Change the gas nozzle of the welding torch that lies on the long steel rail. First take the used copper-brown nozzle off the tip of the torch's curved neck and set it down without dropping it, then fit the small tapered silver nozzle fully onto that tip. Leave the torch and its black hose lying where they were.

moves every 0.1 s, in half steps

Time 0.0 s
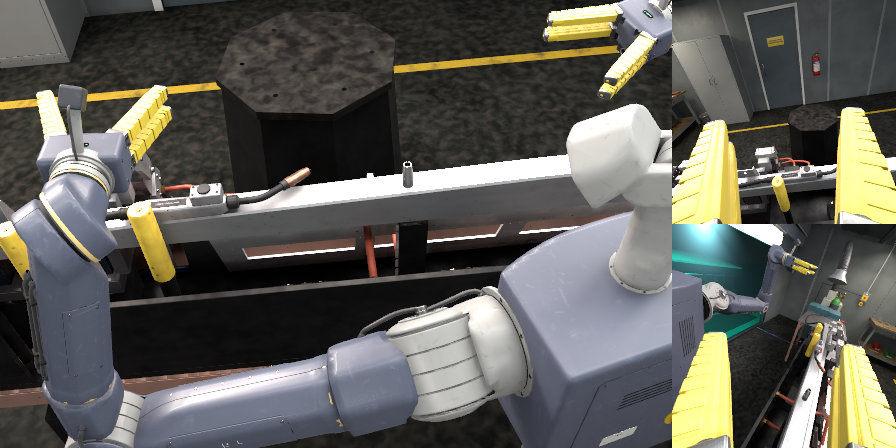C547 R579650466411507455455483588110e693706484 L419627421492507599600505508110e413707346

hold
R482506504495500493500 L502508508497498496500
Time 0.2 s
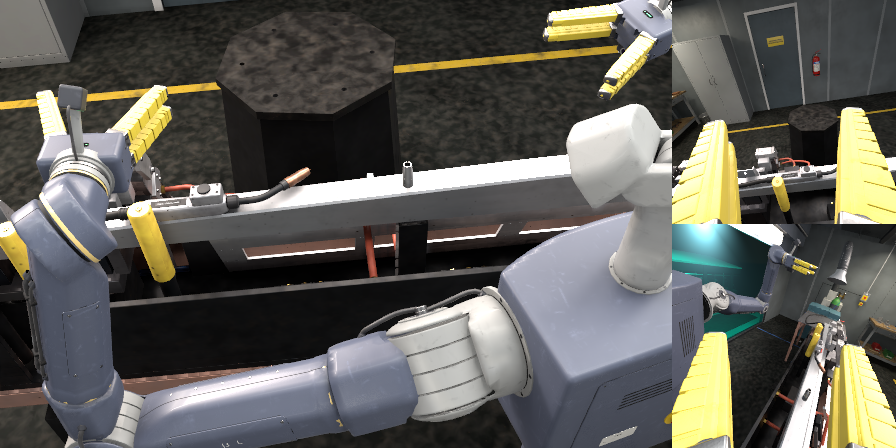C547 R579650466411507455455484588110e693706484 L419628421492507599600505508110e413707346

R453516509486502482500 L504522522492496491500
R422528518476504472500 L506538538485492485500
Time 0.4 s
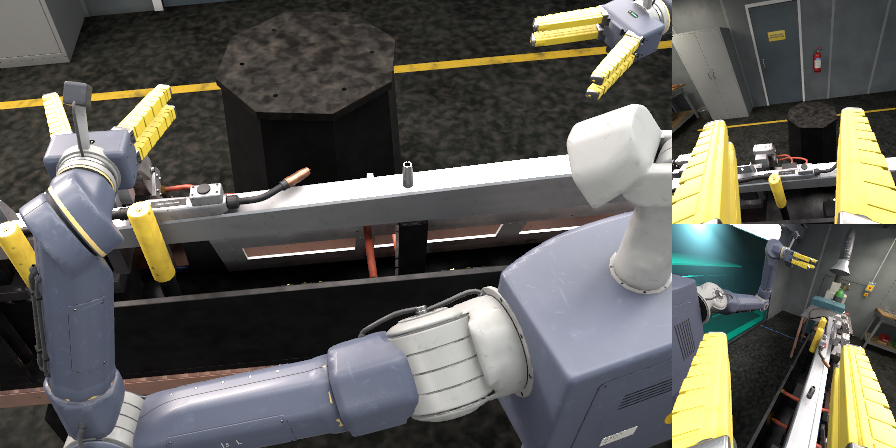C547 R573652468411511455454493589110e690705486 L419631424490511599600501510110e413707345

R398538522468506462500 L507548547482490479500
R387544525462510455500 L509552553479488478500
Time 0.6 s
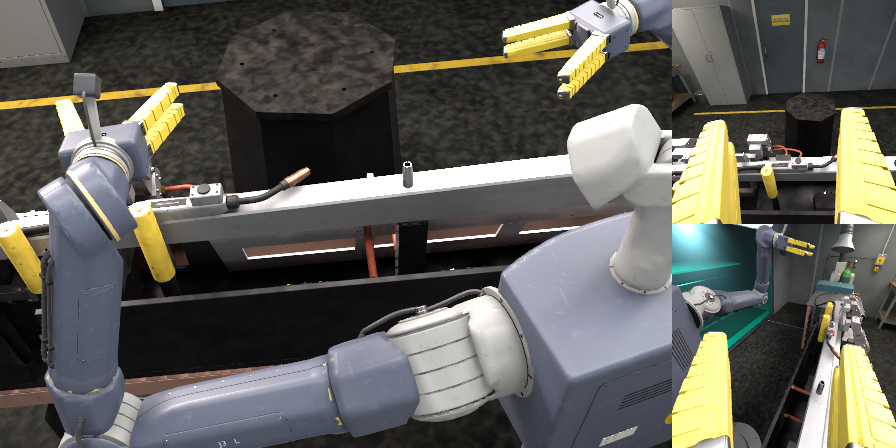C547 R561657470413519455456512589110e683701491 L420636430487520597599494514110e413705344

R383546526462514453500 L509556555479486478500
R387546525462518451500 L510556551479484478500
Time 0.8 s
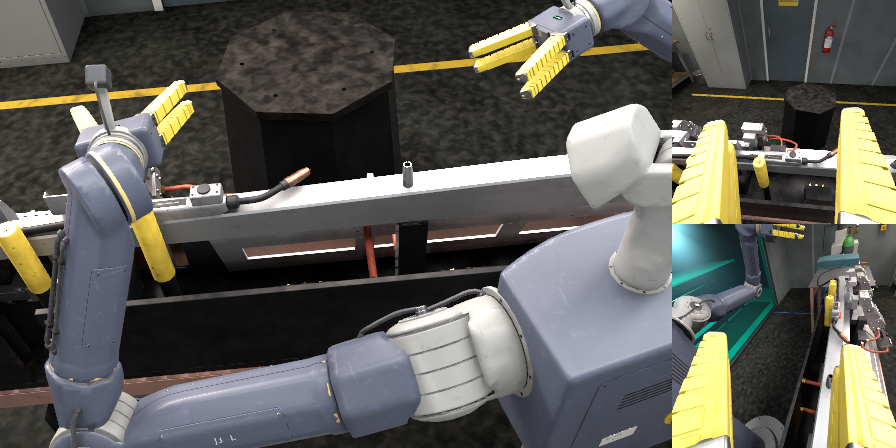C547 R549662473415528455464532588110e673695497 L421642436484529594597487520110e412701342

R387546525460520451500 L510556551479484476500e494452491
R391544524462522453500 L508554549479482476500e493446497
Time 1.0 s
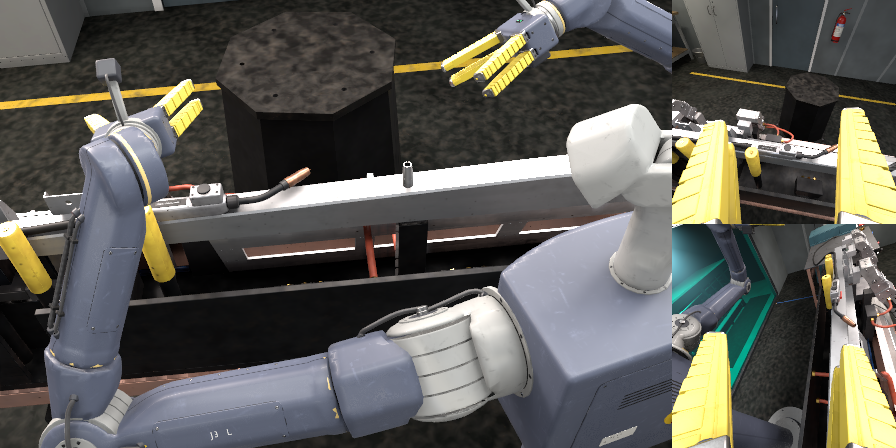C547 R537666475418536456477550584110e663690501 L422648441481538591594480528110e411696341

R400544522466524454500 L507552545479482478500e493454514
R406542521468526453494 L507552544480482480496e492476542
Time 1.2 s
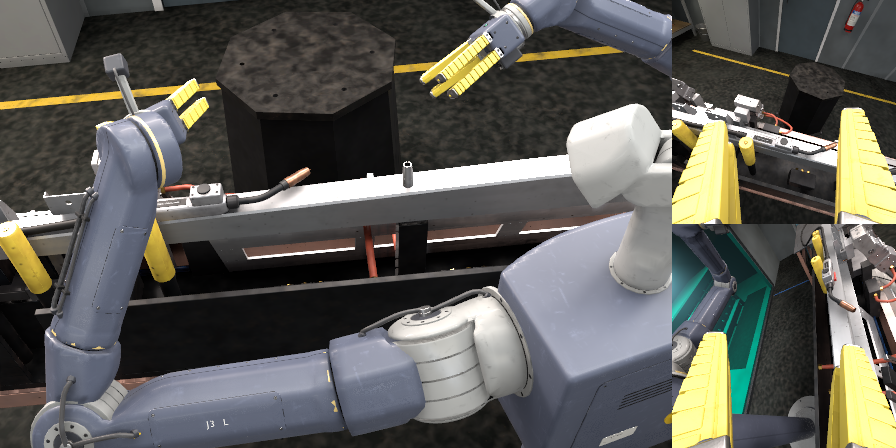C547 R527671478421544458494563578110e653685503 L423654446478547586590476536110e411691342

R406542521466530454500 L507554545479480478500e493490567
R406544521466534452488 L507558547479476478492
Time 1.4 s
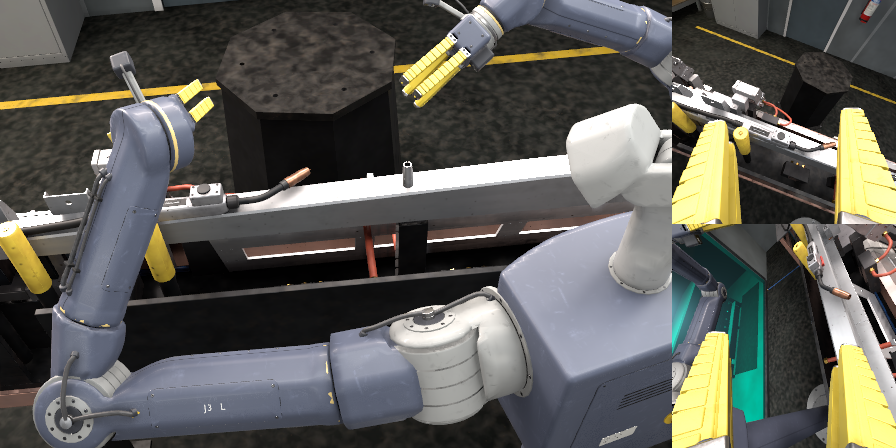C547 R519674479424550459508570571108e643679505 L423658450476553582586472543109e410690349

R410544520468536451500 L507556544479474478500
R414544517470538453494 L506556542478472480495
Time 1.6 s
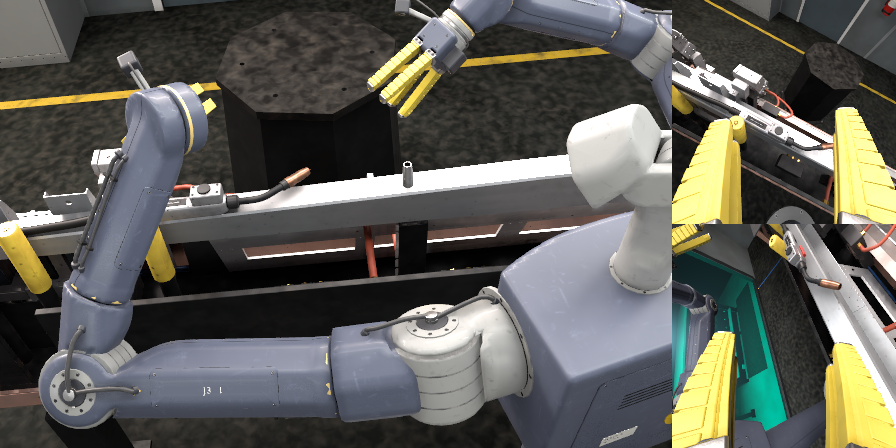C547 R510679481429559461529575560098e632674505 L424664454473561575579469553102e410689357

R418544516470542453500 L506556540478472480500e502476559
R424542517473544455493 L505554536478472482495e501466547
